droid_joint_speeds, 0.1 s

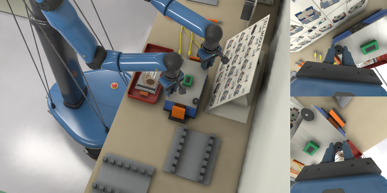R joints -6 14 94 0 -108 -139, 517 -172 143, 0 0 -100, -58 -82 0, 28. L joints -21 43 46 0 -89 158, 633 5 142, 0 0 -100, -68 -74 0, 26. Torso joints 802. Base. Camera 704 -1035 1677, -16 46 -87, 95 31 -2

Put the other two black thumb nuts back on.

[0.00, -0.03, 0.06, 0.00, -0.03, -1.23, 1.00, 0.01, 0.03, -0.05, 0.01, 0.02, 0.33, 1.00, 0.000, 0.000, 0.000, 0.00]
